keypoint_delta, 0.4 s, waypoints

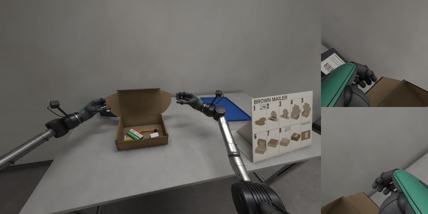R 112 304 538, -100 1 8, 8 -2 100, 63, tips 15 8 125, 21 85 125, 4 86 125, -12 86 121, -28 88 109. L -272 320 483, 94 0 34, 34 0 -94, 62, tips 15 -8 125, 21 -85 125, 4 -86 126, -12 -86 122, -27 -88 109. Base. Head -10 26. Camera 1293, 1 56 83, 100 -3 0

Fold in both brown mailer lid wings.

R453503515505495486492498477t500500500i500500500l500499500 L500500500498500504501500495t500501500i500500500m500501500r500500500l500500500 B500500500
